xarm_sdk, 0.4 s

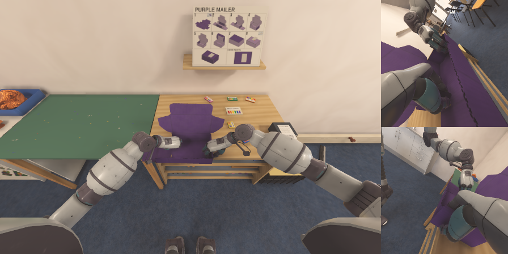R 478 -124 831, 0 12 -99, 2 99 12, 6, tips 22 46 151, 30 73 153, 6 73 152. L 555 98 825, 46 -3 -89, -15 98 -11, 0, tips 23 -44 153, 30 -64 153, 7 -63 154. Base. Head 0 50. Camera 104 -1 1543, 64 0 -77, 0 -100 0
right.set_servo_cartesian([478.2, -124.3, 830.6, 173.0, -0.3, 178.9])
right.set_gripper_position(44)
right.move_thumb(21.7, 46.2, 150.9)
right.move_index(29.6, 72.5, 153.0)
right.move_middle(5.6, 73.2, 152.2)
left.set_servo_cartesian([554.7, 98.4, 825.4, -172.6, 26.4, -167.9])
left.set_gripper_position(0)
left.move_thumb(22.8, -44.3, 152.6)
left.move_index(30.4, -63.5, 153.2)
left.move_middle(7.0, -63.3, 154.2)
base.move(0.0, 0.0, 0.0)
head.move(0.0, 50.1)

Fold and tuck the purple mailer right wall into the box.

right.set_servo_cartesian([479.2, -121.7, 828.8, 172.8, -0.4, 178.9])
right.set_gripper_position(76)
right.move_thumb(21.7, 43.9, 150.1)
right.move_index(29.3, 76.4, 153.0)
right.move_middle(5.6, 76.9, 152.4)
left.set_servo_cartesian([554.1, 98.4, 812.4, -173.2, 26.0, -168.3])
left.set_gripper_position(25)
left.move_thumb(22.8, -42.6, 151.8)
left.move_index(31.2, -70.4, 153.2)
left.move_middle(7.0, -68.9, 153.7)
